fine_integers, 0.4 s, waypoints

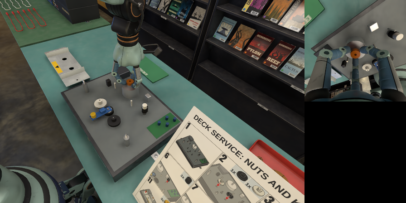R 400 66 909, 1 0 -100, -91 -42 -1, 28, tips 0 -22 146, 18 12 146, -19 12 146. Base. Camera 138 -286 1295, 49 45 -75, 72 -69 6
39974,6601,90940,-26423,16938,-88,2818,0,-2244,14577,1831,1171,14572,-1876,1165,14608,0,0,0

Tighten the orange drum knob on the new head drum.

39941,6566,91082,-29453,10810,-81,3043,0,-2444,14677,2055,1246,14673,-2095,1253,14707,-17,-7,1
